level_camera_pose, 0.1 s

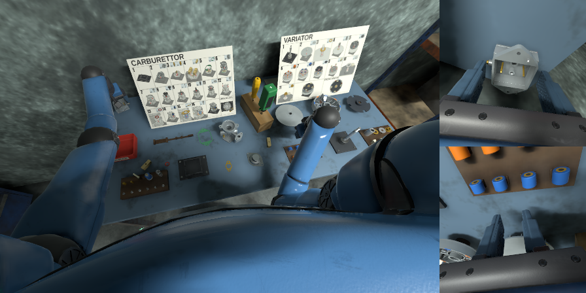R 365 644 394, 14 94 30, -96 20 -17, 30. L -505 656 583, -15 95 26, -86 0 -51, 78. Base. Camera 692, 0 89 46, 100 0 0
R591661348514594530404520483030 L374664396485595526414500449078 B500500500

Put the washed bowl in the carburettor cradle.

hold
